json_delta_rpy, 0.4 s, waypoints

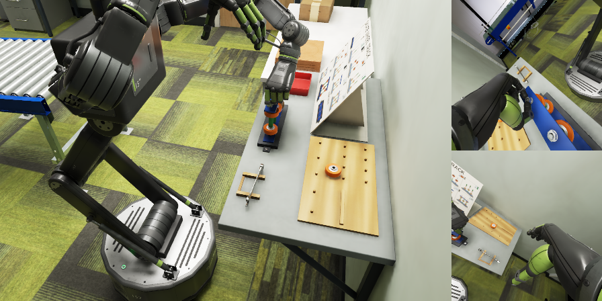R 405 -134 1282, 0 0 -100, 100 0 0, 96, tips 15 -12 123, 21 106 124, 4 106 125, -13 107 122, -28 104 102. L 464 129 948, 0 1 -100, 23 97 1, 2, tips 17 -34 106, 18 -58 108, 7 -44 63, -10 -42 56, -22 -41 51. Base. Camera 594 -816 1599, -22 71 -67, 96 27 -3

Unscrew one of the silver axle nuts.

{"right": {"position": {"x": 0.3, "y": 0.3, "z": -0.1}, "rotation": {"roll": 0.1, "pitch": 0.0, "yaw": 0.0}}, "left": {"position": {"x": -1.0, "y": 1.2, "z": -1.6}, "rotation": {"roll": -0.6, "pitch": 0.0, "yaw": 38.6}, "grip": 0.00, "thumb": {"thumb_x": 1.0, "thumb_y": -4.9, "thumb_z": -1.9}, "index": {"index_x": 0.9, "index_y": 5.5, "index_z": -2.6}, "middle": {"middle_x": 0.0, "middle_y": -1.1, "middle_z": 0.0}, "ring": {"ring_x": -0.7, "ring_y": -1.9, "ring_z": -0.8}, "little": {"little_x": 0.2, "little_y": -0.5, "little_z": 0.0}}, "base": {"forward": -0.1, "left": -0.1, "turn_left": 0.0}}
